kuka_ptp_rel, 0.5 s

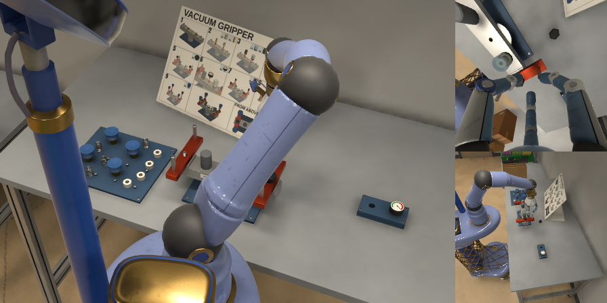R joints -113 -35 -115 110 -36 60 91, 460 -125 190, 0 1 -100, 21 -98 -1, 33, tips 0 -25 147, 22 12 147, -21 12 146. Torso joints 570. Base. Camera -602 -137 1145, 73 9 -68, 13 -99 1

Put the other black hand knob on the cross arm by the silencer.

PTP_REL {A1 -3.54, A2 -6.82, A3 1.61, A4 -6.66, A5 -5.51, A6 5.11, A7 -16.75}
GRIP(35.6)
SET_index({index_x 1.3, index_y 1.1, index_z 0.1})
